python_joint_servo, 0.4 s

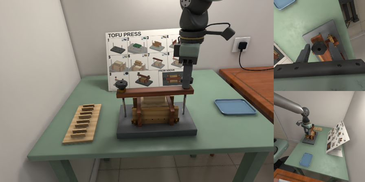R joints -29 10 2 105 -1 65 144, 423 228 930, 0 0 -100, -92 39 0, 50. Torso joints 355. Base. Camera -19 381 1156, 87 2 -50, -1 -100 -6
arm.servo_j([-0.504, 0.176, 0.038, 1.837, -0.010, 1.129, 2.515])
arm.gripper.move(0.050)
torso.move(0.355)
base.move(0.000, 0.000, 0.000)

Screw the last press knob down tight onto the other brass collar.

arm.servo_j([-0.431, 0.182, 0.120, 1.831, -0.025, 1.137, 1.710])
